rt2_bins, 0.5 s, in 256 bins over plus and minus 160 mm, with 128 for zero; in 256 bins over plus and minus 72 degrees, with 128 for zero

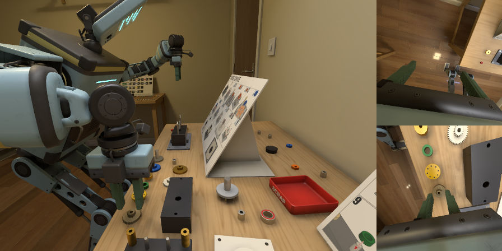R 421 -465 39, 0 0 -100, 100 0 0, 30. L 448 363 248, 0 0 -100, 0 -100 0, 110. Base. Camera 570 -757 297, -6 95 -30, 100 5 -5

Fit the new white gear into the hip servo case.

0 150 168 150 128 128 128 185 128 128 128 128 128 128 0 128 128 128
